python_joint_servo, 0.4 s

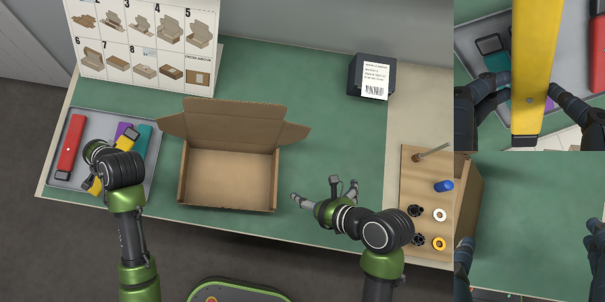R joints -8 5 113 35 -97 79, 557 -96 897, 50 1 -87, 31 -94 17, 126, tips 0 -75 145, 12 74 146, -12 74 147. L joints 19 9 101 -36 -75 -131, 542 458 861, 11 15 -98, 35 92 18, 38, tips 0 28 145, 12 -27 146, -12 -27 146. Torso joints 604. Base. Camera 391 128 1760, 25 4 -97, 19 -98 1
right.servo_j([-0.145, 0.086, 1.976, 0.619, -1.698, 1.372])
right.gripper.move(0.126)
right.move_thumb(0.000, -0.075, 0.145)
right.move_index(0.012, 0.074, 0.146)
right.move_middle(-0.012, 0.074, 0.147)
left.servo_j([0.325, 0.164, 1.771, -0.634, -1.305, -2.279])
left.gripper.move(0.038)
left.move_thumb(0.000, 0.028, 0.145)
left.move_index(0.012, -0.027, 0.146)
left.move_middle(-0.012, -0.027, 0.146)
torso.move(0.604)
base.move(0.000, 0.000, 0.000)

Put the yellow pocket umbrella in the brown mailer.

left.servo_j([0.211, 0.009, 1.998, -0.539, -1.205, -2.460])
left.gripper.move(0.024)
left.move_thumb(0.000, 0.008, 0.138)
left.move_index(0.012, -0.010, 0.141)
left.move_middle(-0.012, -0.010, 0.141)
